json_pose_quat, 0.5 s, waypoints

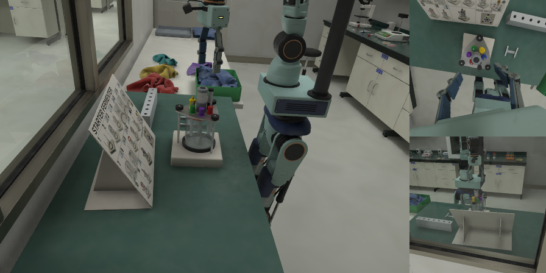R 353 195 351, 0 0 -100, 43 -90 0, 90. Base. Camera 429 1184 642, -7 -86 -50, -100 4 8
{"arm": {"position": [0.353, 0.195, 0.351], "rotation": [0.001, 0.976, 0.220, 0.000], "gripper": 0.090}, "base": [0.000, 0.000, 0.000]}

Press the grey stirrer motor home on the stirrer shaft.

{"done": true}
